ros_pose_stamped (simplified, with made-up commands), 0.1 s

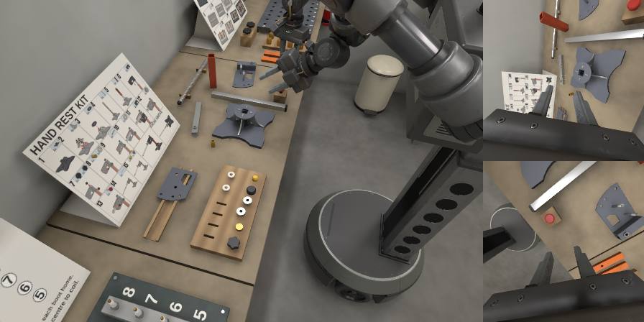R 528 -164 149, -1 0 -100, 95 -31 -1, 40. L 534 100 213, 76 -4 -64, -64 7 -76, 40. Base. Camera 364 856 771, 20 -61 -77, -95 -33 1
right_pose: {position: {x: 0.5280, y: -0.1637, z: 0.1493}, orientation: {x: -0.810, y: -0.587, z: 0.004, w: 0.000}}
right_gripper: {position: 0.0402}
left_pose: {position: {x: 0.5339, y: 0.0996, z: 0.2133}, orientation: {x: -0.612, y: 0.669, z: -0.300, w: 0.296}}
left_gripper: {position: 0.0401}
base: {forward: 0.0000, left: 0.0000, turn_left: 0.000}

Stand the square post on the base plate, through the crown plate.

right_pose: {position: {x: 0.5421, y: -0.1463, z: 0.1411}, orientation: {x: -0.858, y: -0.514, z: 0.000, w: -0.001}}
left_pose: {position: {x: 0.5421, y: 0.1021, z: 0.2165}, orientation: {x: -0.625, y: 0.634, z: -0.323, w: 0.321}}
